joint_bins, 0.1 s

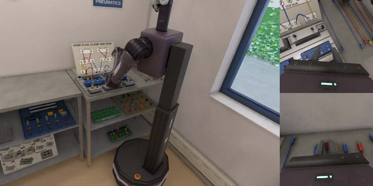R joints 16 38 -11 62 -8 -23 -133, 661 -527 868, 77 -27 -57, -34 -94 0, 19. L joints 28 2 -48 100 -67 -67 73, 430 -154 982, 37 -44 -82, -77 -64 0, 40. Torso joints 814. Base. Camera -458 1032 1612, 43 -75 -51, -82 -56 14

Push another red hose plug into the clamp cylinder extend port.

129 127 127 126 129 129 128 66 129 126 128 126 126 131 126 93 128 128 128 128
